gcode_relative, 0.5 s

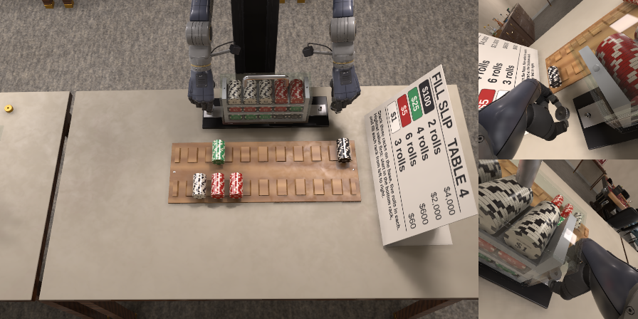R 276 -144 50, 0 0 -100, 100 1 0, 14, tips 15 26 124, 15 65 125, 7 45 63, -10 43 56, -22 42 51. L 283 247 64, 0 0 -100, -99 -16 0, 13, tips 15 -27 124, 16 -66 125, 6 -45 63, -11 -43 56, -22 -41 51. Base. Camera 1061 -5 1303, -43 -3 -90, -1 100 -3

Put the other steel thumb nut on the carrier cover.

T1 G91 G1 X0.1 Y0.3 Z0.0 A0.0 B0.0 C0.0 S0.3
T2 G91 G1 X5.6 Y-19.9 Z-4.2 A-0.1 B0.2 C-7.6 S0.0
